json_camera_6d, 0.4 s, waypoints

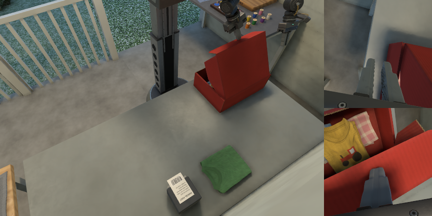R 429 -399 1060, 48 54 69, 79 -61 -7, 0. L 722 -381 1116, 11 85 52, -88 33 -35, 12. Base. Camera 1777, -5 -57 -82
{"right": {"position": [0.429, -0.399, 1.060], "rotation": [-0.386, -0.580, 0.718, 0.785, -0.614, -0.074], "gripper": 0.000}, "left": {"position": [0.722, -0.381, 1.116], "rotation": [0.468, 0.422, -0.777, -0.877, 0.327, -0.351], "gripper": 0.012}, "base": [0.000, 0.000, 0.000]}

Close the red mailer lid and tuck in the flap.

{"right": {"position": [0.416, -0.401, 1.098], "rotation": [-0.387, -0.580, 0.717, 0.786, -0.614, -0.073], "gripper": 0.003}, "left": {"position": [0.724, -0.324, 1.085], "rotation": [0.491, 0.504, -0.711, -0.868, 0.349, -0.352], "gripper": 0.008}, "base": [0.000, 0.000, 0.000]}
